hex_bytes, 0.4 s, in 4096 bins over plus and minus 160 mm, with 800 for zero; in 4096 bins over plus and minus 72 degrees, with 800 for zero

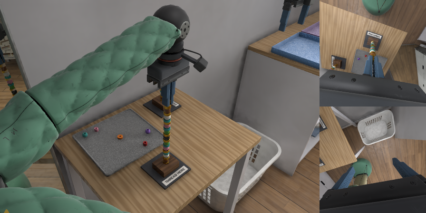R 481 349 972, 0 100 0, 80 0 60, 110. L 26 432 607, 0 100 0, -69 0 -72, 4. Base. Camera 712, 1 60 80, 100 -1 0

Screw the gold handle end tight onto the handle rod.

8008008008008008000008038028027FF7FDC5CF21800800800
